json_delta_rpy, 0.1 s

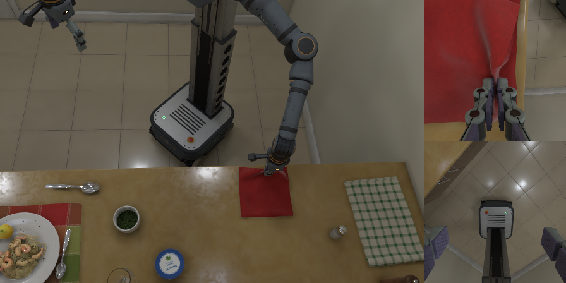R 607 27 502, 0 0 -100, 0 -100 0, 106. L 319 655 52, -1 -1 -100, -73 -68 2, 3. Camera 918 759 1295, -39 -24 -89, -66 75 8

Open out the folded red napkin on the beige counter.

{"left": {"position": {"x": 2.7, "y": 1.5, "z": 5.1}, "rotation": {"roll": -0.3, "pitch": 0.5, "yaw": 0.0}, "grip": 0.00}}
